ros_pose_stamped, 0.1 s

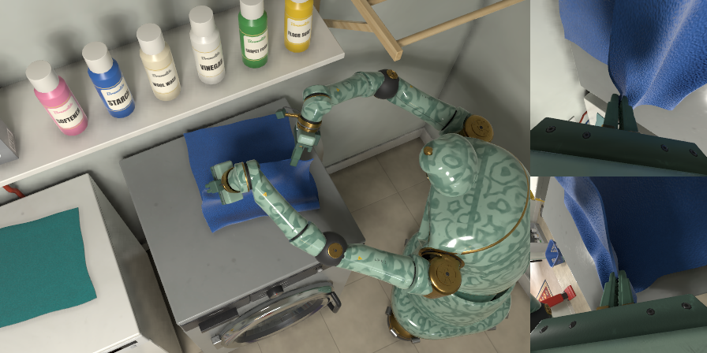R 666 50 946, 11 54 -83, 32 -81 -49, 3. L 860 226 963, 61 -1 -79, -58 68 -45, 4. Camera 458 750 2305, 18 -41 -90, -93 -36 -2
right_pose: {position: {x: 0.6655, y: 0.0499, z: 0.9458}, orientation: {x: -0.947, y: -0.139, z: -0.097, w: 0.273}}
right_gripper: {position: 0.0030}
left_pose: {position: {x: 0.8600, y: 0.2256, z: 0.9627}, orientation: {x: -0.380, y: 0.868, z: -0.133, w: 0.293}}
left_gripper: {position: 0.0039}

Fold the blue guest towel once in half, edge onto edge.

right_pose: {position: {x: 0.6471, y: 0.0625, z: 0.9617}, orientation: {x: -0.946, y: -0.192, z: -0.131, w: 0.226}}
right_gripper: {position: 0.0000}
left_pose: {position: {x: 0.8479, y: 0.2446, z: 0.9769}, orientation: {x: -0.383, y: 0.871, z: -0.127, w: 0.281}}
left_gripper: {position: 0.0000}
